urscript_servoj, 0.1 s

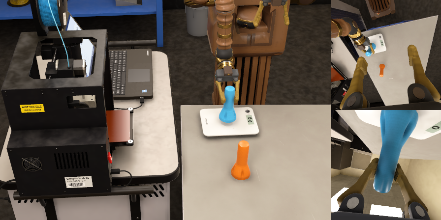R joints 130 -11 11 127 17 64 -3, 527 -151 81, 91 0 -42, 0 100 0, 32. L joints 158 -10 33 73 -5 -83 35, 431 -1 354, 0 0 -100, 0 100 0, 100. Torso joints 458. Camera 2094 -467 1260, -79 3 -61, 5 100 -1
servoj([2.2658, -0.1943, 0.1992, 2.2082, 0.2986, 1.1210, -0.0507]) # right
rq_move(173) # right
servoj([2.7658, -0.1727, 0.5799, 1.2775, -0.0798, -1.4469, 0.6075]) # left
rq_move(0) # left
set_torso([0.458])

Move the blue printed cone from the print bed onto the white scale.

servoj([2.2258, -0.1976, 0.1907, 2.1910, 0.2926, 1.1427, -0.0459]) # right
rq_move(182) # right
